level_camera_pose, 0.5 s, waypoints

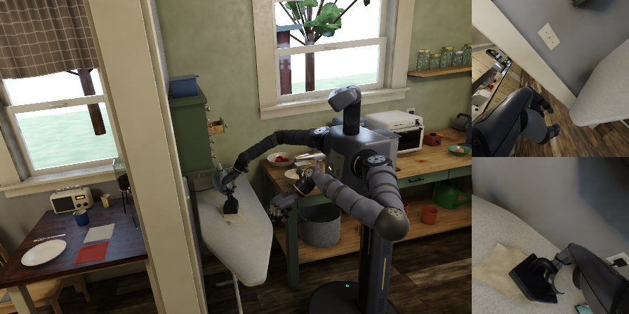R -111 805 1515, 0 100 0, -98 0 -21, 0, tips 18 46 122, 18 58 124, 5 48 124, -12 52 120, -28 54 108. L 101 662 1001, -17 99 -2, 98 17 10, 13, tips 15 -27 124, 15 -66 125, 6 -44 74, -10 -40 66, -21 -39 60. Camera 1794, -4 36 93, 99 10 0
R472701629500600500402500479000t500500500i500500500m500500500r500500500l500500500 L525665500483599498598517510013t500500500i500500500m500500500r500500500l500500500

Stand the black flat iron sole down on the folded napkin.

R473701629500600500402500479000t503530482i502481492m500494496r500499499l501499500 L526665500483599498598517510013t501500500m500500501
